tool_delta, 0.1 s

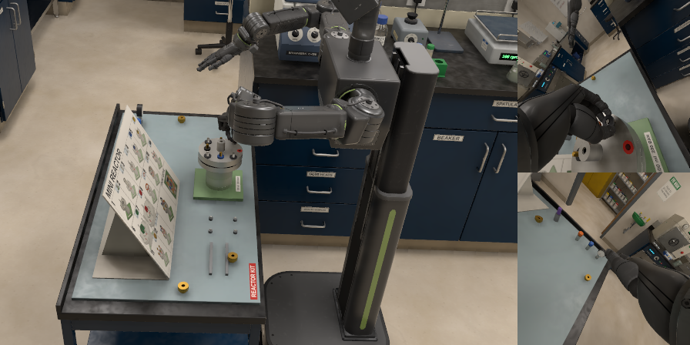R -41 938 1904, 0 100 1, -100 0 -5, 23, tips 46 87 62, 23 120 82, 4 126 89, -15 122 82, -33 103 72. L 4 980 1571, 0 100 0, 39 0 -92, 14, tips 13 -26 104, 20 -52 105, 5 -51 105, -9 -36 47, -18 -35 43. Base. Camera 1146, 5 57 82, 100 -8 0

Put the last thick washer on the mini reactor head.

R500500500500500500499t500500500i500500500m500502497r500500500l500499500 L500500507500500500486t500499499i500500500m500500500r500500500l501501501 B500500500
